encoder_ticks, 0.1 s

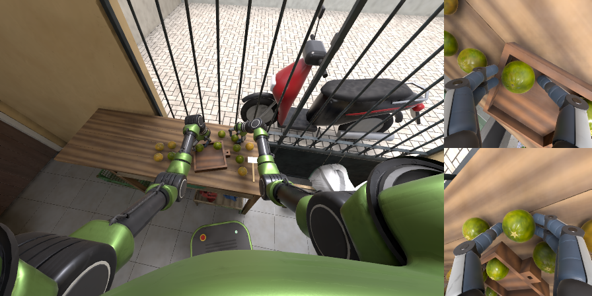R joints 7 22 69 51 -63 111, 681 -186 31, 18 21 -96, -63 -73 -28, 46, tips 0 -32 145, 12 32 147, -12 32 146. L joints -17 32 61 18 -80 125, 632 55 44, -10 29 -95, 31 -90 -31, 64, tips 0 41 145, 12 -40 147, -12 -40 146. Torso joints 633. Base. Camera 104 -11 845, 53 -8 -85, -15 -99 0
2128,2295,2834,2628,1332,3308,46,0,-32,145,12,32,147,-12,32,146,1857,2412,2747,2253,1134,3472,64,0,41,145,12,-40,147,-12,-40,146,633,0,0,2048

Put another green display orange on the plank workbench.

2128,2295,2835,2628,1332,3309,31,0,-28,144,12,28,146,-12,29,145,1857,2411,2748,2254,1134,3472,54,0,33,145,12,-32,147,-12,-32,146,633,0,0,2048
